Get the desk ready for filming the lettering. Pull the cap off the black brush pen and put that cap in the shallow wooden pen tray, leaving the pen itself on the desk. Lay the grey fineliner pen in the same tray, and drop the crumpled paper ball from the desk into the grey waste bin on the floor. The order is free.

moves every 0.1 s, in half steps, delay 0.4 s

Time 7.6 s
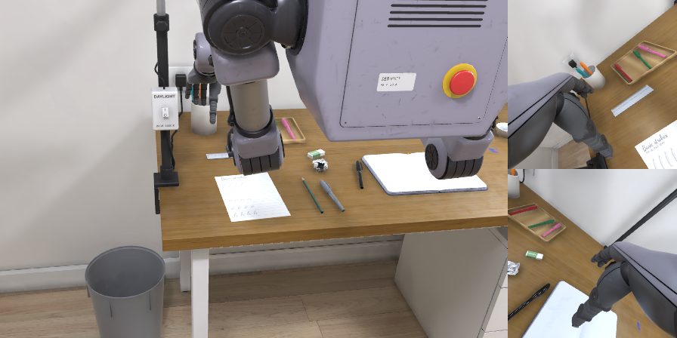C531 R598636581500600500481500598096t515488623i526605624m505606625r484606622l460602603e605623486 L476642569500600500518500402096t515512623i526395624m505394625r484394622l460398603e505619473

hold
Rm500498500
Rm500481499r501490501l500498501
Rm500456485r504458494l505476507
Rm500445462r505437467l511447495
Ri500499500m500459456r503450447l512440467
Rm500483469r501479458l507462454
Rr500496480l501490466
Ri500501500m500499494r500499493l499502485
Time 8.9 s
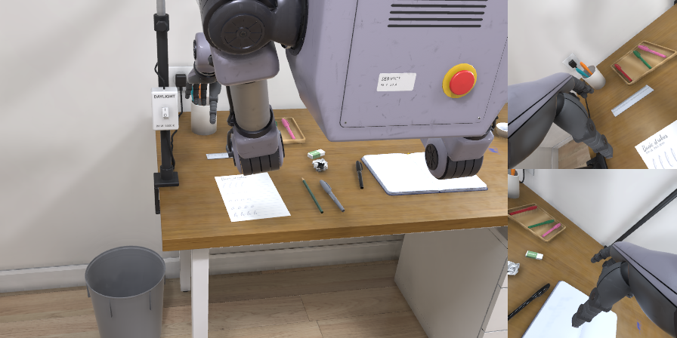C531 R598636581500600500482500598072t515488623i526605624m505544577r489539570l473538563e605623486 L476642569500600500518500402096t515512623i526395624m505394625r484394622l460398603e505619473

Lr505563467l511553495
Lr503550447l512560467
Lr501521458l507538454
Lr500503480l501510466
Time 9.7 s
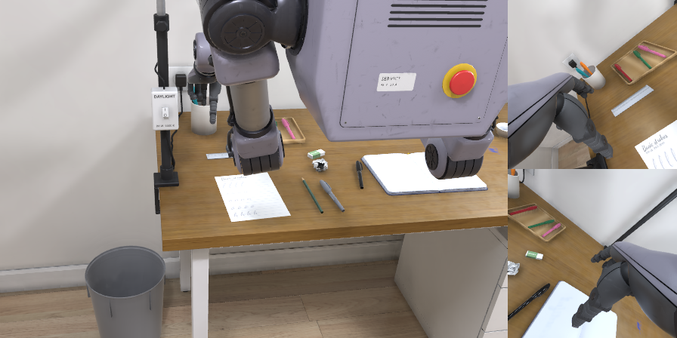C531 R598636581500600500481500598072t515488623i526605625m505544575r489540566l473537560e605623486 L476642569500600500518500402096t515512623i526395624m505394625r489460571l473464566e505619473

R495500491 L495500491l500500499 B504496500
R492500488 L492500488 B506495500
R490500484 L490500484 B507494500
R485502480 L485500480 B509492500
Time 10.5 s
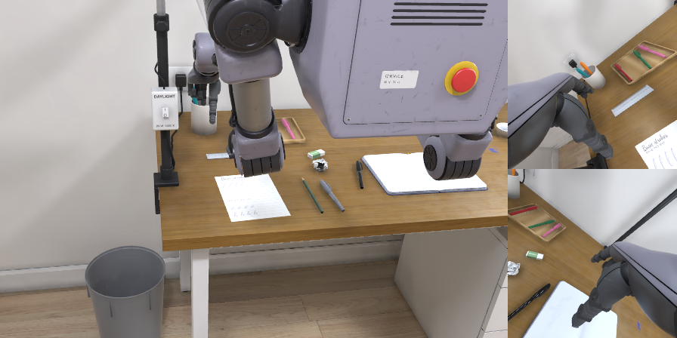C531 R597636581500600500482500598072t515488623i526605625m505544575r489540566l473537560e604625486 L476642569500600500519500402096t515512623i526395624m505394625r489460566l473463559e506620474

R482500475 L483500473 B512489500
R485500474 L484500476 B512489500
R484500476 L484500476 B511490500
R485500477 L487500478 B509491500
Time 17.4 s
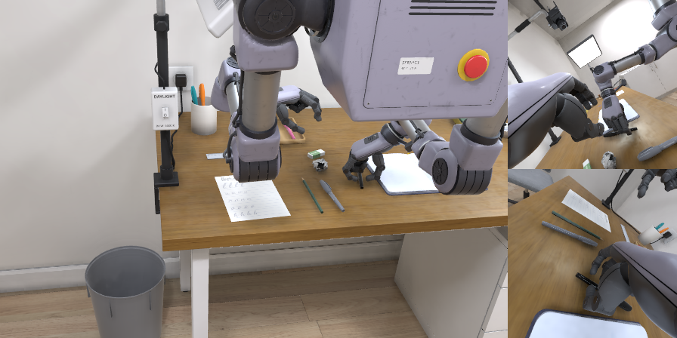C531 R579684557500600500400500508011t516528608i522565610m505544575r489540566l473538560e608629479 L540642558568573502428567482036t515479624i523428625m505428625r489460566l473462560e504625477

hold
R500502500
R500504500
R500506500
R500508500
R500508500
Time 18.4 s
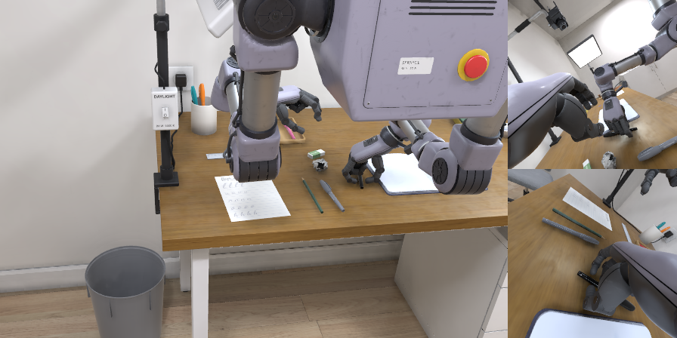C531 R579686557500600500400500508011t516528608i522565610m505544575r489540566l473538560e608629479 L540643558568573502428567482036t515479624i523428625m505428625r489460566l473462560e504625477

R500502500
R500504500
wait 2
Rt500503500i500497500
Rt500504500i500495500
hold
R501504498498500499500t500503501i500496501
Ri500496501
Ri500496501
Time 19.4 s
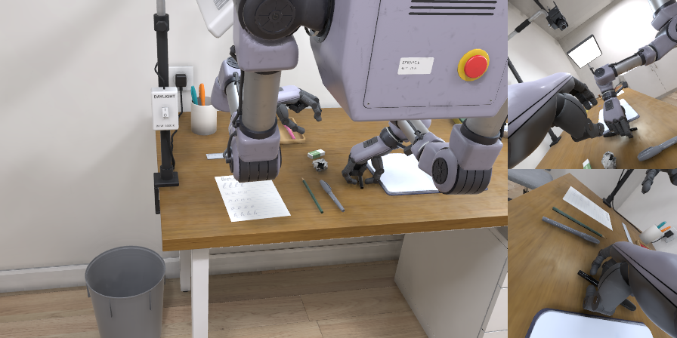C531 R579686557500600500400500508008t516530608i522562609m505544575r489540566l473538560e608629480 L540643558568573502428567482036t515479624i523428625m505428625r489460566l473462560e504625477

R500504497t500503500i500495500
Rt500503500i500495500
Rt500500499i500499499
Rt500502498i500498498m500500498r500500498l500500498
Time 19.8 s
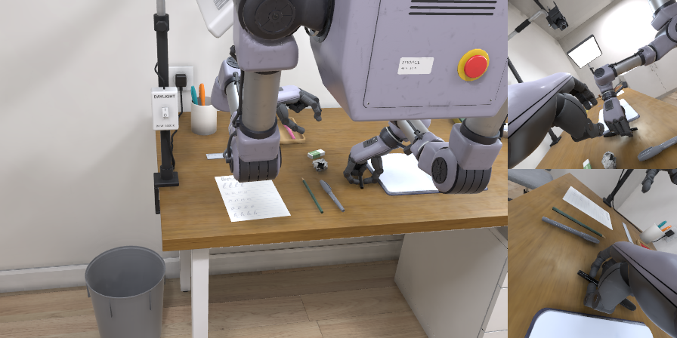C531 R579686558500600500400500508002t516533608i522557610m505544575r489540566l473538560e608629480 L540642558568573502428567482036t515479624i523428625m505428625r489460566l473462560e504625477

Rt500503498i500497498m500500497r500500497
Rt501504499m500500497r500500497l500500497
Rm500500497r500500497
Rm500500497r500500497l500500498
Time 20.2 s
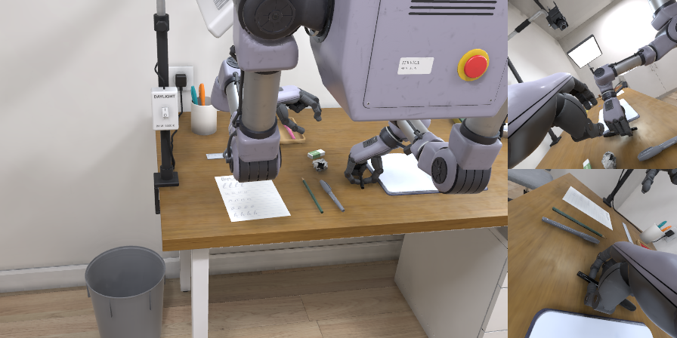C531 R579686557500600500400500508001t516534608i522555609m505544574r489540565l473538560e608629480 L540643558568573502428567482036t515479624i523428625m505428625r489460566l473462560e504625477

Ri500497499m500500497r500500497l500500498
R500500500t501506498i500495498m500500497r500501497l500500498
R500494500m500500497r500501497l500500498
R500488500t501506498i500494498m500500497l500501498
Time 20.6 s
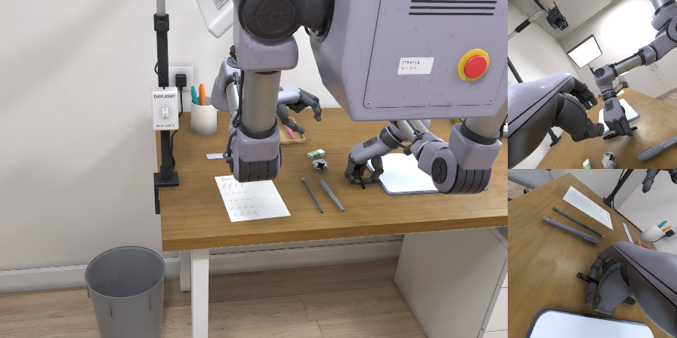C531 R579686557500600500400500508000t515534607i522554609m505544570r489540561l473538556e608629480 L540642558568573502428567482036t515479624i523428625m505428625r489460566l473462560e504625477

R500484500t501506498m500500497r500501498l500501498
R500482500m500500497l500501498
R500480500t502507498i500494497m500501498r500501499l500501498
R500482500m500501498r500501499
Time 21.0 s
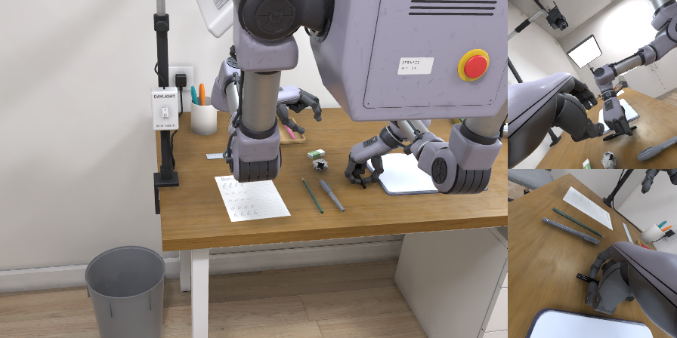C531 R579685557500600500400500508000t515535608i521554609m505544566r488541558l473538554e608629480 L540643558568573502428567482036t515479624i523428625m505428625r489460566l473462560e504625477

R500482500
R500486500
hold
hold
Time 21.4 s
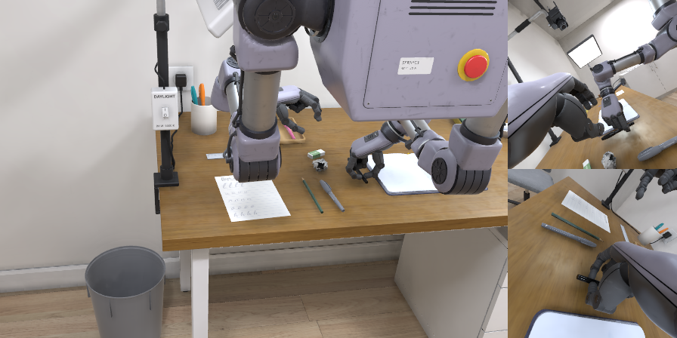C531 R579681557500600500400500508000t515536608i521554610m505545563r488542556l472539551e607629479 L540642558568573502428567482036t515479624i523428625m505428625r489460566l473462560e504625477

hold
R500496500
R500492500
R498484499500500503500
R497478497
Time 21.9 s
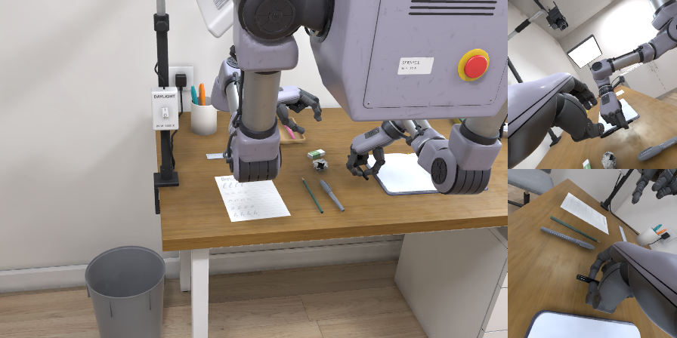C531 R579679557500600499400500508000t515536608i521554610m505545562r488543556l472539551e607629479 L540642558568573502428567482036t515479624i523428625m505428625r489460566l473462560e504625477

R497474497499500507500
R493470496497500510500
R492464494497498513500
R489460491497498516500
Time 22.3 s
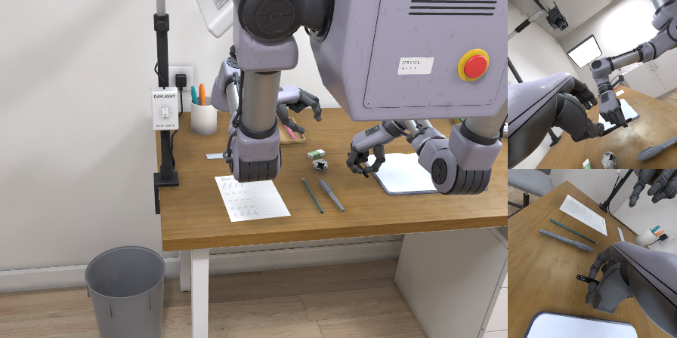C531 R579676557499600500400499508000t515536608i521554610m505545562r488543556l472539551e607629479 L540642558568573502428567482036t515479624i523428625m505428625r489460566l473462560e504625477

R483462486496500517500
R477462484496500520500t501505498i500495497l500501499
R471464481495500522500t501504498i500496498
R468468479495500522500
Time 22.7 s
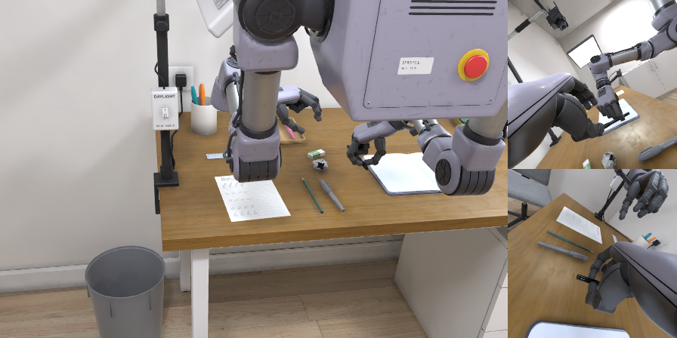C531 R577669556490599498401490507000t515538608i521551609m505545562r488543556l472539551e611629479 L540642558568573502428567482036t515479624i523428625m505428625r489460566l473462560e504625477

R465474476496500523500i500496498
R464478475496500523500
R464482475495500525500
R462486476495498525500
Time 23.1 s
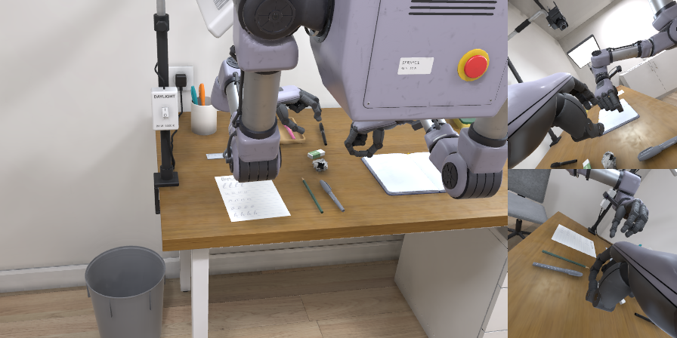C531 R571661552476597495403476508000t516540607i521549608m505545562r488543556l472540550e612630476 L540642558568573502428567482036t515479624i523428625m505428625r489460566l473462560e504625477

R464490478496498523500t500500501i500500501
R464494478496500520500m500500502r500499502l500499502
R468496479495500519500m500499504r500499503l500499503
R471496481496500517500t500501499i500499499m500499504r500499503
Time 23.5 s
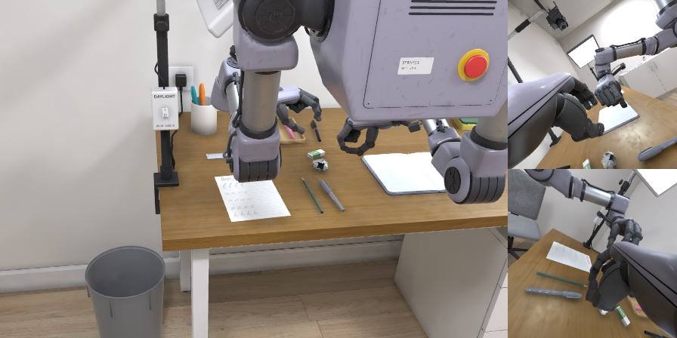C531 R562657546460591492408461508000t516540607i521549608m505545562r488543556l472540550e612630472 L540643558568573502428567482036t515479624i523428625m505428625r489460566l473462560e504625477

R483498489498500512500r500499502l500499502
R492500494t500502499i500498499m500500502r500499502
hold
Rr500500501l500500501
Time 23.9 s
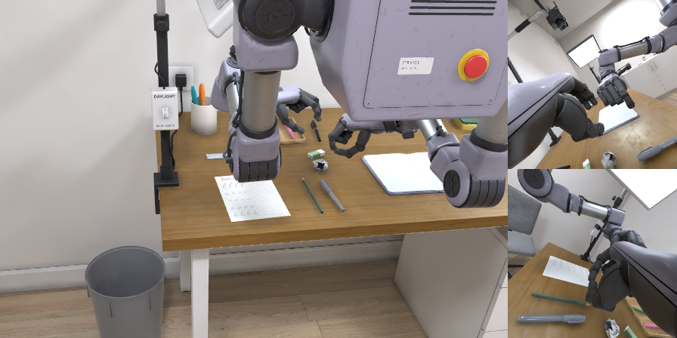C531 R555656542448585490415449509000t515539608i521550609m505544566r488542558l472539553e610630468 L540643558568573502428567482036t515479624i523428625m505428625r489460566l473462560e504625477

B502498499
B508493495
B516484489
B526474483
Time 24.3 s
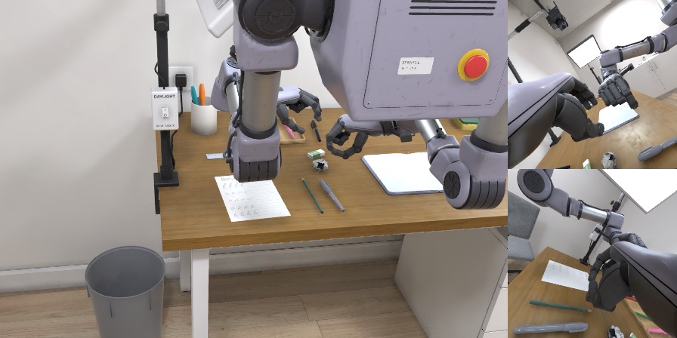C531 R554656541446584489416447509000t515539608i521550609m505544568r489541560l473539554e610630467 L540642558568573502428567482036t515479624i523428625m505428625r489460566l473462560e504625477

B534466478
B540460473
B543456470
B546453469
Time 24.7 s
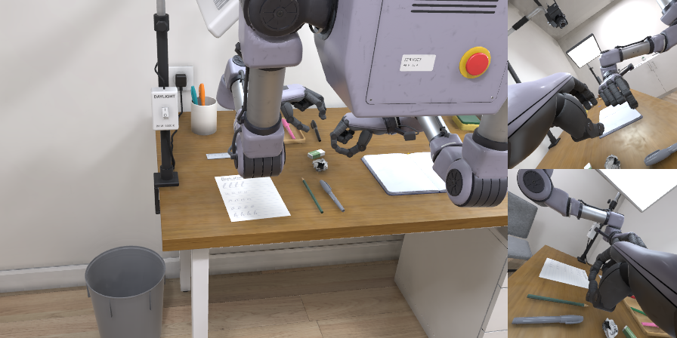C531 R561656548446584491416447512000t515539608i521550609m505544568r488541560l473539555e615630473 L547643565568573500428567484036t515479624i523428625m505428625r489460566l473462560e510625486

B546453469
B545455470
B540460473
B534466477
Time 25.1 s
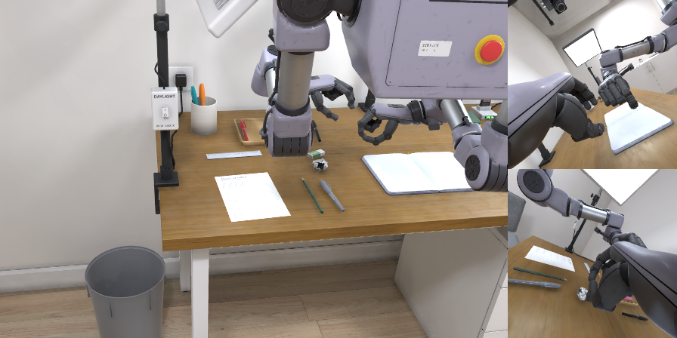C531 R584655568445584495417447519000t515539608i521550609m505544568r488541560l473539555e632630489 L572642587568573495427567490036t515479624i523428625m505428625r489460566l473462560e528625510

B527473482
B518482488
B509491494
hold
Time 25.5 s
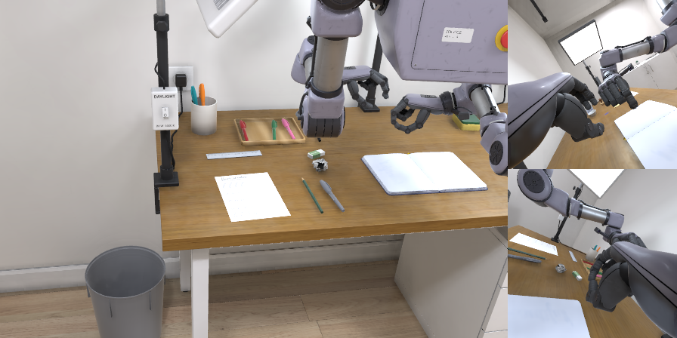C531 R608655587445584500419447525000t515539608i521550609m505544568r488541560l473539555e649630503 L597642606567573489426567497036t515479624i523428625m505428625r489460566l473462560e547625533

hold
hold
hold
hold
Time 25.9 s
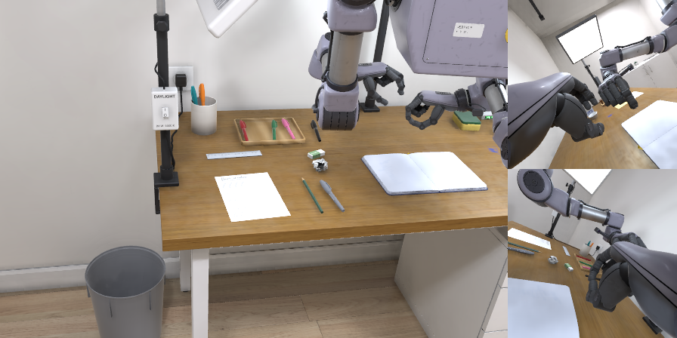C531 R616655591445584501420447527000t515539608i521550609m505544568r488541560l473539555e654630507 L605642611567573488426567498036t515479624i523428625m505428625r489460566l473462560e553625539

hold
L495500496i500501500
L490500494t500496500i500505500m500504500
L482502487500500503500m500505500
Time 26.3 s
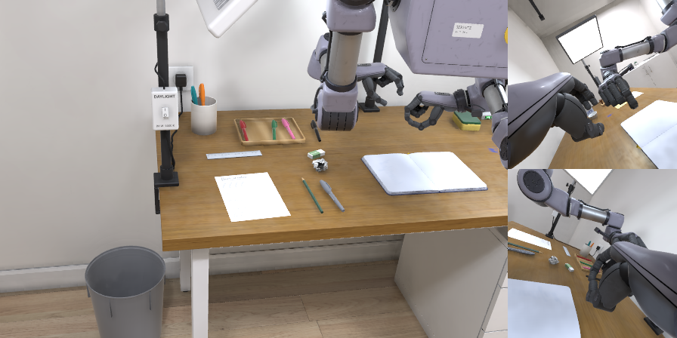C531 R615656591445584501420447527000t515539608i521550609m505544568r488541560l473539555e654630507 L604642610567573488426567498036t515479624i523428625m505428625r489460566l473462560e553625539

L474504484500498506500t500496500i500505500m500505500
L467504477499496507500t500499500i500501500m500500501
L461504472499496510500t500492499i500505499m500504499r500500499l500500499
L454504464500494513500t499500500i500501500m500501500
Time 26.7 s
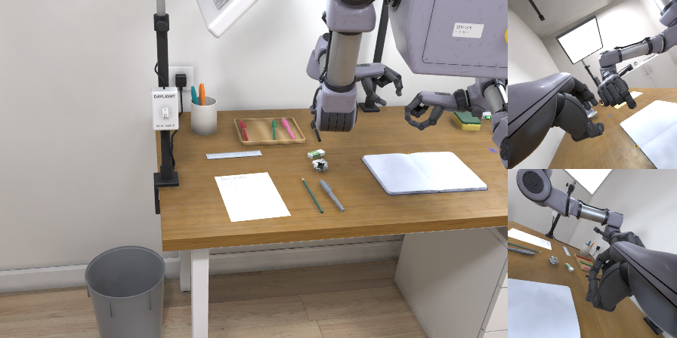C531 R615655591445584501420447527000t515539608i521550609m505544568r488541560l473539555e654630507 L603643609567574488426567498030t515476624i522431626m505431625r489460566l473462560e551626538

L451506459500494516500t500499500i500501500m500502499
L447508451500492518500i500498500m500499500
L447510448500492518500
L446514439499492520500i500499500l500500501
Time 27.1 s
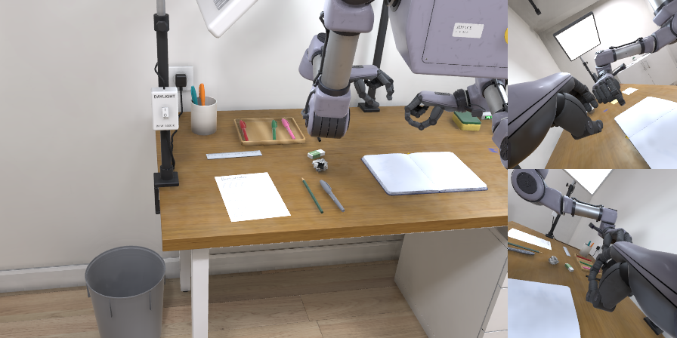C531 R615655591445584501420447527000t515539608i521550609m505544568r488541560l473539555e654630507 L594644603561578490421561496021t515471624i522435625m505435625r489460566l473462559e545628530

L448516435500492521500r500500501
L449520431501490524500
L451524428501490524500
L457526424499490523500
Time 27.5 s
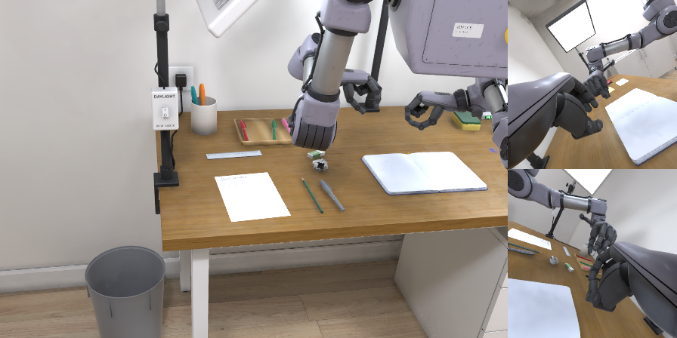C531 R615655591445584501420447527000t515539608i521550609m505544568r488541560l473539555e654630507 L583646592550586494414550491024t515473624i522434625m505434625r489460566l473462559e535629517

L459526421499492523500
L461528422499492523500
L463532422501490524500
L469534425500490521500
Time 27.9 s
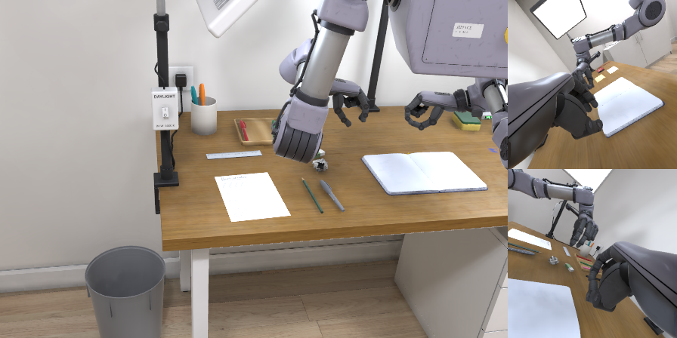C531 R615655591445584501420447527000t515539608i521550609m505544568r488541560l473539555e654630507 L572651577535593497408535484024t515473624i522434625m505434625r489460566l473462560e525626499

L473536423500492521500
L477536428500492521500
L481538432500492518500
L486540439500494516500
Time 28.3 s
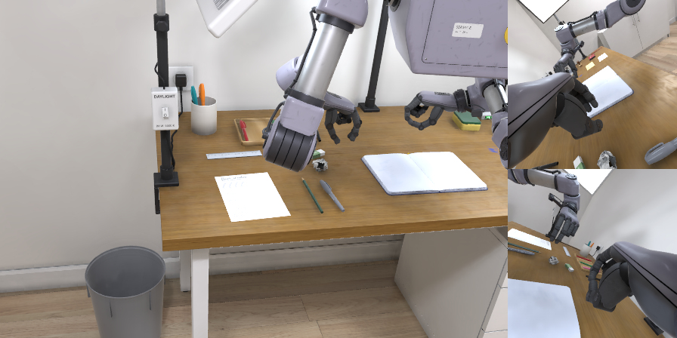C531 R615655591445584501420447527000t515539608i521550609m505544568r488541560l473539555e654630507 L564657561520598499405519477024t515473624i522434625m505434625r489460566l473462560e522619479

L488540446500496516500
L492542454500496513500
L495542462501496508500
L497536476499498504500
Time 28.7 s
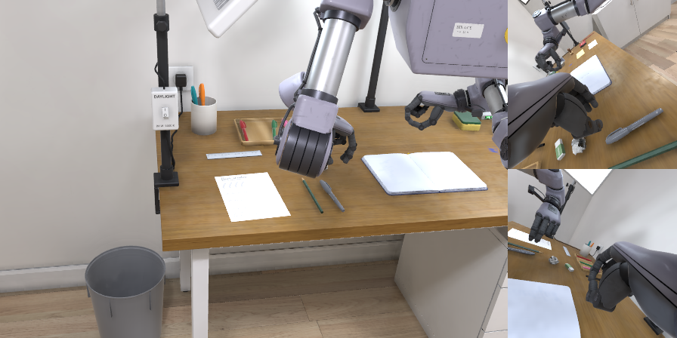C531 R615656591445584501420447527000t515539608i521550609m505544568r488541560l473539555e654630507 L559665547507600500404507472024t515473624i522434625m505434625r489460566l473462560e528612463

L499530483
L501522493
L501514496
L500506500
